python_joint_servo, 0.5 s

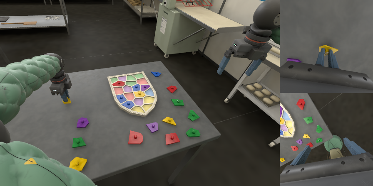R joints 101 19 -65 101 -73 115 -91, 638 69 307, 0 0 -100, 0 -100 0, 110. L joints -27 124 -2 80 129 -67 79, 709 809 45, 0 0 -100, 100 -1 0, 13. Torso joints 531. Base. Camera 177 482 615, 72 -7 -69, -3 -100 8
right.servo_j([1.767, 0.325, -1.133, 1.763, -1.274, 2.010, -1.596])
right.gripper.move(0.110)
left.servo_j([-0.472, 2.172, -0.038, 1.392, 2.249, -1.166, 1.382])
left.gripper.move(0.013)
torso.move(0.531)
base.move(0.000, 0.000, 0.000)

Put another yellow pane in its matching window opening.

right.servo_j([1.767, 0.323, -1.134, 1.761, -1.275, 2.011, -1.597])
left.servo_j([-0.372, 2.216, -0.016, 1.595, 2.203, -1.160, 1.274])
left.gripper.move(0.009)
